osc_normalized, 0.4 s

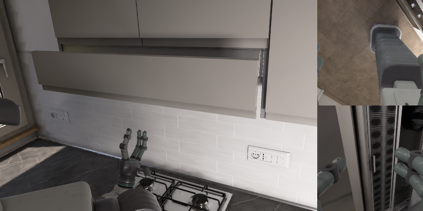R 436 -332 1420, 36 -35 86, 61 -61 -50, 65, tips 0 -42 146, 12 41 147, -12 41 147. L 406 259 1519, 0 0 -100, 0 -100 0, 126, tips 0 75 145, 12 -74 147, -12 -74 147. Camera -446 -208 1864, 91 -22 -36, -26 -96 -7

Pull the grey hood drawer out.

[-0.006, 0.000, -0.009, 0.000, 0.000, 0.000, -0.04, 0.000, 0.000, 0.000, 0.000, 0.000, 0.000, 0.000, 0.000, 0.000, 0.001, 0.001, -0.001, 0.000, 0.000, 0.000, -1.00, 0.000, 0.000, 0.000, 0.000, 0.000, 0.000, 0.000, 0.000, 0.000]
